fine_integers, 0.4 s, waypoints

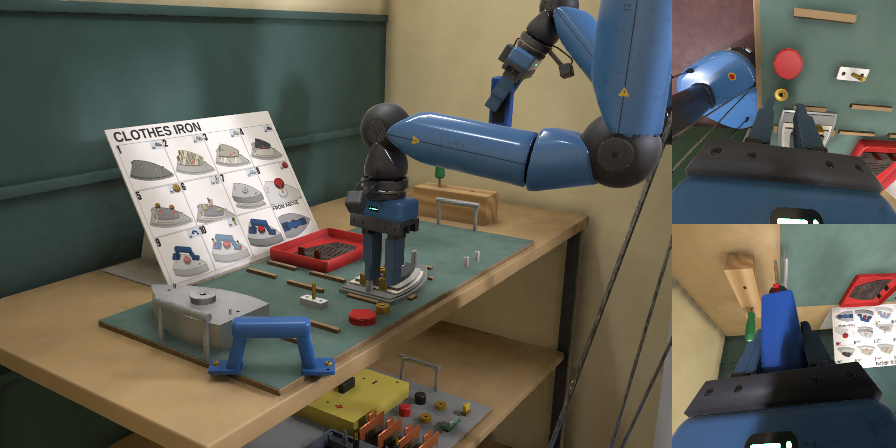R 462 -280 289, 50 8 -86, -17 99 0, 46. L 392 267 71, 0 0 -100, 99 -10 0, 30. Base. Camera -165 1154 427, 57 -78 -26, -81 -59 1
46242,-27961,28928,-2244,26062,588,4609,39193,26748,7134,23305,21035,-6,2953,0,0,0

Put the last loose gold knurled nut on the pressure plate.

46223,-27952,29016,-2244,26062,582,3614,38677,27377,3109,22248,22164,-4,2953,0,-3,-1
